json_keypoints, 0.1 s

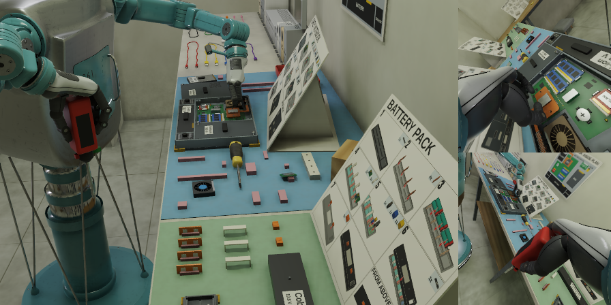R 335 -395 239, -2 15 -99, 62 78 10, 35, tips 16 13 124, 22 63 125, 4 64 125. L 467 225 48, 0 0 -100, -29 96 -1, 14, tips 17 -26 106, 17 -67 108, 7 -44 74. Base. Camera 827 -1185 624, -24 86 -45, 97 24 -5
{"right": {"points": [338.3, -412.8, 357.2, 318.2, -416.6, 235.7, 352.6, -373.6, 241.3], "thumb": [16.0, 13.2, 124.2], "index": [21.6, 63.4, 125.4], "middle": [4.4, 63.8, 125.5]}, "left": {"points": [466.9, 225.0, 167.9, 462.5, 240.8, 47.8, 472.4, 208.3, 48.0], "thumb": [16.8, -26.3, 106.5], "index": [17.2, -66.9, 107.8], "middle": [6.6, -43.6, 74.1]}, "base": [0.0, 0.0, 0.000]}

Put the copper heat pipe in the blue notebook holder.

{"right": {"points": [338.2, -412.7, 358.2, 322.6, -410.8, 237.5, 347.8, -379.2, 241.6], "thumb": [20.1, 57.3, 110.2], "index": [19.2, 35.0, 111.6], "middle": [4.9, 47.6, 118.1]}, "left": {"points": [468.1, 225.6, 152.9, 462.8, 241.8, 32.9, 472.7, 209.2, 32.9], "thumb": [16.8, -26.2, 106.5], "index": [17.1, -66.7, 107.9], "middle": [6.6, -43.2, 73.9]}, "base": [0.0, 0.1, 0.000]}
